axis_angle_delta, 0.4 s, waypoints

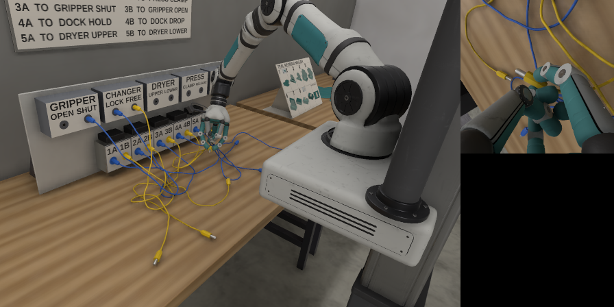R 577 -157 84, -21 44 -87, -9 -90 -43, 29, tips 0 29 99, 10 -7 145, 16 22 108, -10 7 145, 15 4 119. Base. Camera -81 675 593, 51 -74 -45, -80 -60 9

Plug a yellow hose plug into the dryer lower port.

position: 0.2 0.1 -0.1; rotation: 0.83 0.36 -0.42 0.3; gripper: 2.5; thumb: 0.0 -0.1 0.1; index: -1.6 0.9 -1.2; middle: 0.0 0.0 0.0; ring: 1.4 -1.3 -1.2; little: 0.1 0.1 -0.2
base: 0.0 0.0 0.0
